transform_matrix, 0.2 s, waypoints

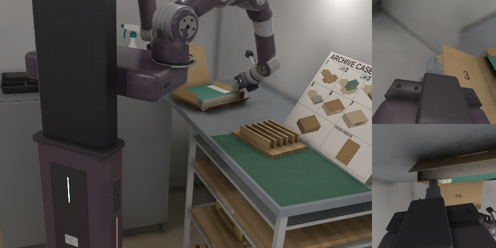R 540 -251 62, 50 62 -61, -81 57 -9, 0. L 576 6 228, 97 -17 -19, -25 -50 -83, 1. Base. Camera -1028 -680 552, 86 35 -38, 40 -92 5
right matrix: -0.298 -0.814 0.499 0.540 -0.539 0.575 0.615 -0.251 -0.788 -0.086 -0.610 0.062; gripper: 0.000
left matrix: -0.045 -0.254 0.966 0.576 -0.849 -0.501 -0.171 0.006 0.527 -0.828 -0.193 0.228; gripper: 0.001
base: 0.000 0.000 0.000

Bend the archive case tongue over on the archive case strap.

right matrix: -0.304 -0.813 0.496 0.541 -0.543 0.576 0.612 -0.251 -0.783 -0.084 -0.616 0.058
left matrix: -0.088 -0.192 0.977 0.576 -0.916 -0.370 -0.155 0.004 0.392 -0.909 -0.144 0.224; gripper: 0.000
